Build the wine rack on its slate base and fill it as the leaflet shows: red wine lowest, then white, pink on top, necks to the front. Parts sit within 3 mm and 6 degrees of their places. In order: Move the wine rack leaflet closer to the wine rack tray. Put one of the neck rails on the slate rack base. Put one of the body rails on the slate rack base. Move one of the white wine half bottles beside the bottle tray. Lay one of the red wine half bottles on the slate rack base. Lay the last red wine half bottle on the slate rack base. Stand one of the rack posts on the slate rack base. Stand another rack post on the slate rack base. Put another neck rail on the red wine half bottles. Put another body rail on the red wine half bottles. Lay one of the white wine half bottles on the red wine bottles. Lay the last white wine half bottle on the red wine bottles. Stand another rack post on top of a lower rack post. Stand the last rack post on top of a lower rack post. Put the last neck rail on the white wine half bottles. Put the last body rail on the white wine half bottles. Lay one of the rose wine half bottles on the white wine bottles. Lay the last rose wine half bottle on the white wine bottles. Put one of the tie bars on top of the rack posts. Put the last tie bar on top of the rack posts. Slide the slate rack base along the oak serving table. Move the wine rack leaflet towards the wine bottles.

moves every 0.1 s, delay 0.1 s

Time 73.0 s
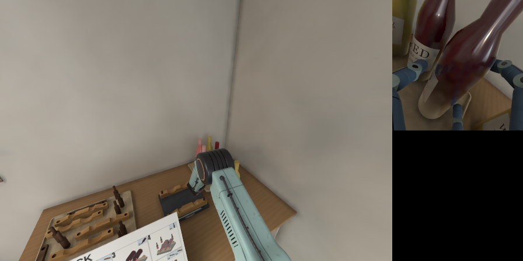C526 R539663434563522574576500435103t500440646i552530647m448530647e515577342

Rt500514505i492495504m509495504
Rt500512504i492496504m508495504
Rt500508505i492495503m507495503
Rt500512503i488493501m507494503
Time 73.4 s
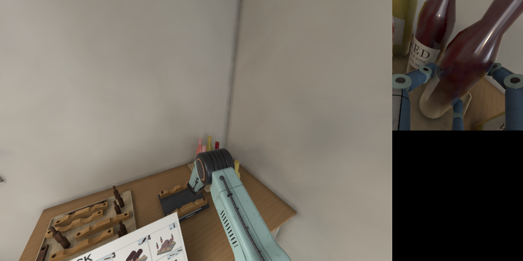C526 R539663434563522574576500435078t500455651i541524650m459525650e515576342

Rt500516502i487492501m507493503
Rt500517500i487492500m508491502
Ri487489499
Rm508489499
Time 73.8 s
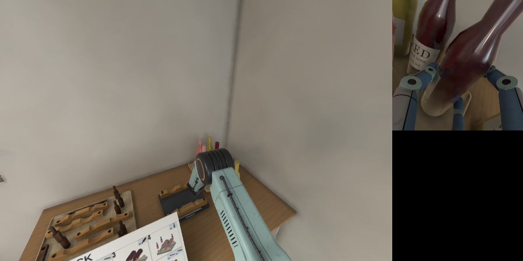C526 R539663434563522574576501435072t500457655i535522652m460525653e515576342

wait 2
Rt500536491i490491497m506495498
Ri488490496m519487497
Ri488489496m520486497
Rt500529492i488483496m520480497
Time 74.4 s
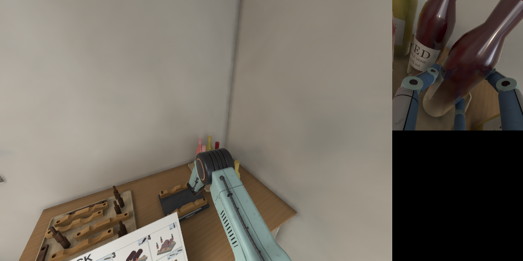C526 R539663434563522574576501435069t500462654i532526652m461528653e515576342

Rt500528493m518479497
Rm517479497
R501501500
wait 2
R501494500
R500488500
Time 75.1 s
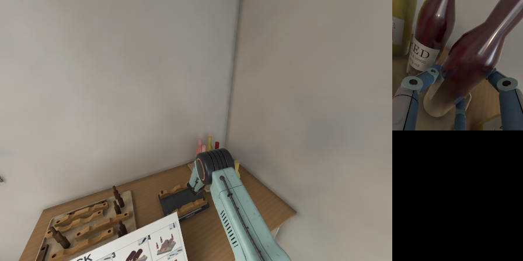C526 R539663434563523574576501435069t500462654i532526652m462529653e515576342

R498484499500500499500
R494485495500500500500
R486484487499500504500
R478483481498500509500
